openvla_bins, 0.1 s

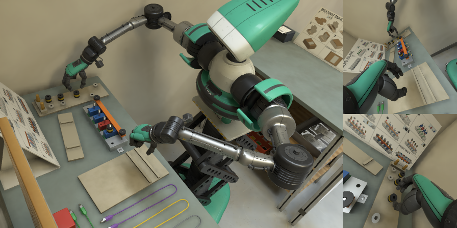R -436 -125 1321, -16 72 68, -88 20 -42, 34, tips 15 22 124, 23 71 126, 6 71 126, -10 40 66, -21 39 60. L -96 118 1011, -18 71 68, 71 57 -41, 34, tips 15 -23 124, 23 -71 125, 6 -71 125, -10 -40 66, -21 -39 60. Base. Camera 1801, 16 -71 -68

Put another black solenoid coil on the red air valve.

127 133 132 128 128 128 91 128 128 128 128 128 128 128 128 128 128 128 128 128 128 128 128 128 128 128 128 128 89 128 128 128 128 128 128 128 128 128 128 128 128 128 128 128 128 128 128
